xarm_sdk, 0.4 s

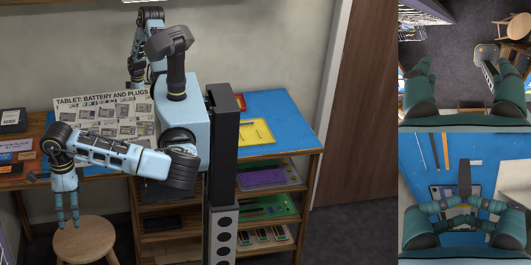R 171 -594 952, 5 0 -100, -1 100 0, 8, tips 19 -12 109, 19 12 109, -19 5 107, -19 -6 107. L 387 409 1289, 0 0 -100, 0 -100 0, 112, tips 19 66 131, 19 -66 131, -19 -66 131, -19 66 131. Base. Camera 207 1409 2227, -13 -80 -59, -99 16 1
right.set_servo_cartesian([171.4, -593.7, 952.1, -179.9, 3.0, -179.2])
right.set_gripper_position(59)
right.move_thumb(18.6, -12.3, 108.7)
right.move_index(18.6, 11.6, 108.9)
right.move_middle(-18.6, 5.2, 107.4)
right.move_ring(-18.6, -6.0, 107.2)
left.set_servo_cartesian([387.3, 408.8, 1289.5, 180.0, 0.1, 0.0])
left.set_gripper_position(850)
left.move_thumb(18.6, 66.1, 131.1)
left.move_index(18.6, -66.1, 131.0)
left.move_middle(-18.6, -66.1, 131.0)
left.move_ring(-18.6, 66.1, 131.0)
base.move(0.0, 0.0, 0.0)

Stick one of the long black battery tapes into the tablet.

right.set_servo_cartesian([207.7, -587.5, 949.6, -179.9, 3.2, -179.2])
right.set_gripper_position(0)
right.move_thumb(18.6, -7.0, 104.9)
right.move_index(18.6, 3.6, 102.8)
right.move_middle(-18.6, 0.0, 103.6)
right.move_ring(-18.6, 0.0, 103.1)
left.set_servo_cartesian([387.4, 408.9, 1289.4, 180.0, 0.1, 0.0])
base.move(0.1, -0.2, 0.0)
